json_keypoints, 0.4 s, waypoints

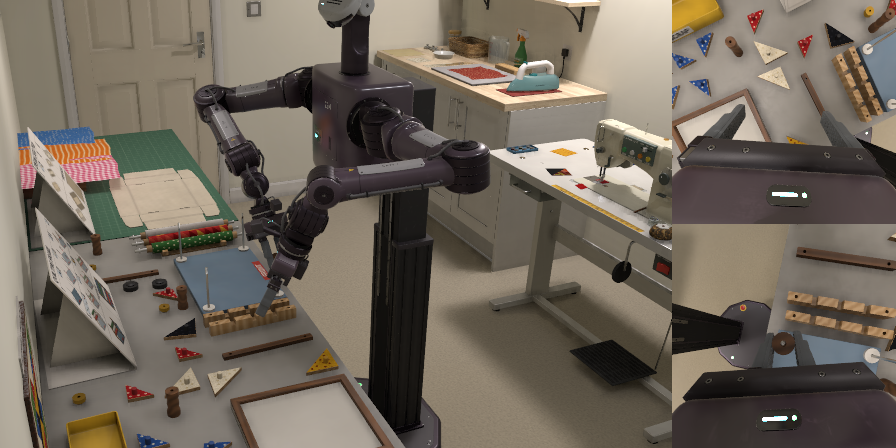R 286 51 117, -13 44 -89, 96 29 0, 27. L 414 379 214, 37 -21 -91, -50 -87 0, 110. Base. Camera 819 1696 997, -36 -84 -41, -92 39 1
{"right": {"points": [301.7, -1.3, 224.1, 263.5, 44.3, 117.2, 308.3, 57.7, 117.2]}, "left": {"points": [370.5, 403.7, 322.8, 381.9, 322.4, 213.8, 446.7, 435.1, 214.0]}, "base": [0.0, 0.0, 0.000]}

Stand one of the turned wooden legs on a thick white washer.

{"right": {"points": [301.6, -0.8, 175.5, 276.5, 48.7, 68.6, 295.8, 54.5, 68.6]}, "left": {"points": [370.3, 403.6, 322.8, 381.8, 322.2, 213.9, 446.6, 434.9, 214.1]}, "base": [0.0, -0.1, 0.000]}
